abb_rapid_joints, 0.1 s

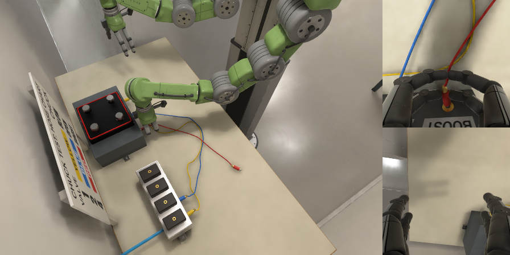R joints 36 -31 95 53 108 161 -18, 377 -417 186, 0 0 -100, 0 100 0, 126, tips 18 -74 147, 18 74 147, -18 74 147, -18 -74 147. L joints -31 20 15 71 131 134 56, 499 -55 35, 0 0 -100, 26 97 0, 0, tips 18 8 130, 18 -5 130, -18 -14 130, -18 12 129. Torso joints 779. Base. Camera 700 440 895, -34 -38 -86, -76 65 1
T_ROB_R: MoveAbsJ [36.4,-31.2,95.3,53.4,108.3,161.2,-18.1], vmax, fine, tool0;
T_ROB_R: g_MoveTo 126.1;
T_ROB_R: Set_thumb [18.4,-73.8,146.7];
T_ROB_R: Set_index [18.4,73.6,146.7];
T_ROB_R: Set_middle [-18.4,73.6,146.7];
T_ROB_R: Set_ring [-18.4,-73.6,146.7];
T_ROB_L: MoveAbsJ [-31.1,20.3,14.6,70.5,130.5,133.7,56.5], vmax, fine, tool0;
T_ROB_L: g_MoveTo 0.0;
T_ROB_L: Set_thumb [18.2,8.4,130.5];
T_ROB_L: Set_index [18.4,-4.7,130.2];
T_ROB_L: Set_middle [-18.4,-13.5,130.2];
T_ROB_L: Set_ring [-18.4,12.0,129.5];
Set_torso [779.0];
Set_base [0.0,0.0,0.0];

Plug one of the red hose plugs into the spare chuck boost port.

T_ROB_R: MoveAbsJ [36.3,-31.2,95.2,53.3,108.3,161.2,-18.0], vmax, fine, tool0;
T_ROB_L: MoveAbsJ [-30.8,20.8,14.3,70.2,130.5,133.6,57.7], vmax, fine, tool0;
T_ROB_L: g_MoveTo 0.5;
T_ROB_L: Set_thumb [18.2,4.4,128.5];
T_ROB_L: Set_index [18.4,1.3,127.2];
T_ROB_L: Set_middle [-18.4,-7.0,126.9];
T_ROB_L: Set_ring [-18.4,7.2,127.5];
Set_base [0.1,-0.1,0.0];
